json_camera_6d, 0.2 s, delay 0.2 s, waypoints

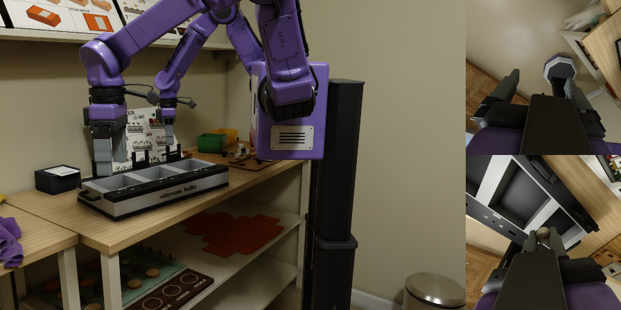R -235 -57 1420, 0 97 25, -16 -24 96, 28. L -246 16 781, -1 97 24, -2 -24 97, 94. Base. Camera 472, 1 -97 -24
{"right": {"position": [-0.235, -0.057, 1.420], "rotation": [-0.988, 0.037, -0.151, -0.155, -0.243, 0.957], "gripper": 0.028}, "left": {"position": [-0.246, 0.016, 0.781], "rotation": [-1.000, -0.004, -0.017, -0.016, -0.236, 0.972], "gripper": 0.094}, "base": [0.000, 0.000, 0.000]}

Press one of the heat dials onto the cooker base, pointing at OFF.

{"right": {"position": [-0.231, 0.006, 1.300], "rotation": [-0.957, 0.066, -0.284, -0.292, -0.226, 0.930], "gripper": 0.000}, "left": {"position": [-0.246, 0.015, 0.782], "rotation": [-1.000, -0.005, -0.018, -0.016, -0.236, 0.972], "gripper": 0.094}, "base": [0.000, 0.000, 0.000]}
